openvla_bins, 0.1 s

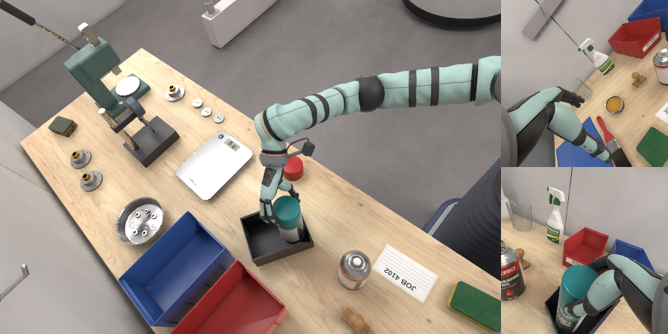R 83 101 722, 52 69 51, -68 69 -24, 58, tips 14 5 105, 18 76 105, 3 76 105. L 430 208 418, 20 50 85, 68 -69 24, 81, tips 13 10 103, 18 -89 104, 3 -90 105. Camera 835, -20 -49 -85

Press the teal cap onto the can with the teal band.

128 129 130 128 128 128 137 128 128 128 128 128 128 128 128 128 128 128 128 128 128 128 255 128 128 128 128 128 128 128 128 128
